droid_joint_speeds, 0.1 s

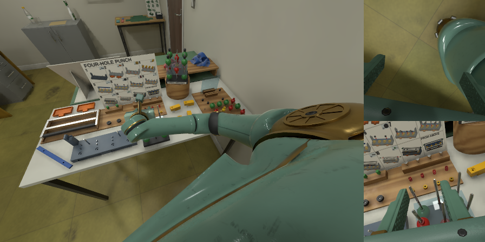R joints 45 22 -64 107 27 -124 -57, 542 -155 995, 79 -38 -47, -43 -90 0, 46. L joints -47 53 -14 126 39 -71 62, 97 336 749, 0 0 -100, 0 -100 0, 110. Torso joints 387. Base. Head -38 51. Camera 109 -46 1418, 49 -39 -78, -62 -79 0

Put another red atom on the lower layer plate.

[-0.23, 0.63, 0.50, 0.47, 0.70, 0.13, -0.24, 0.60, 0.00, 0.01, 0.00, -0.01, 0.00, 0.02, -0.01, 0.00, 0.000, 0.000, 0.000, 0.00, 0.00, 0.00]
